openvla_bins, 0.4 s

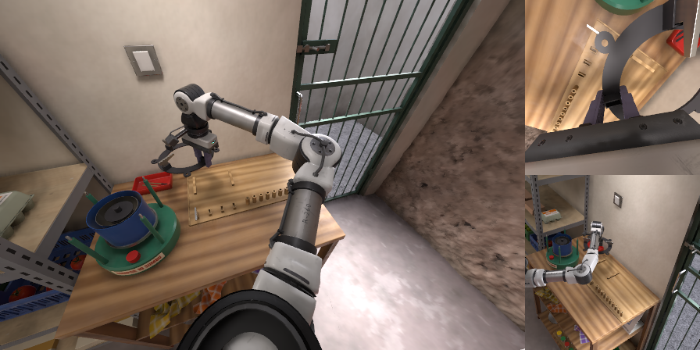R -209 -48 631, -7 69 72, -89 -37 27, 27. Base. Camera 615, 0 -73 -68

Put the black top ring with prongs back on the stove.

93 142 90 129 88 90 0 128 128 128
